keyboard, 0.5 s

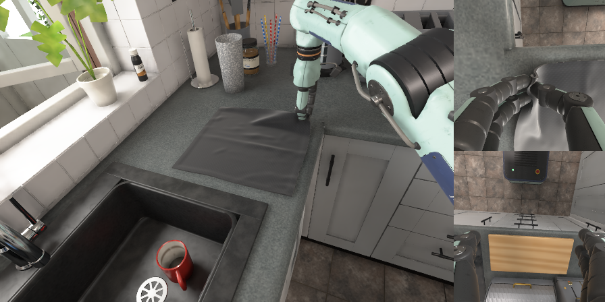R 698 190 351, 0 100 0, -91 0 41, 152, tips 0 -92 177, 15 90 178, -15 90 178. L 177 471 661, -1 100 0, -38 0 -92, 0, tips 0 12 177, 15 -8 178, -15 -7 179. Camera 1449, -9 67 74, 99 13 0

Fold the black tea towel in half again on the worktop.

L> a40 r29 s98
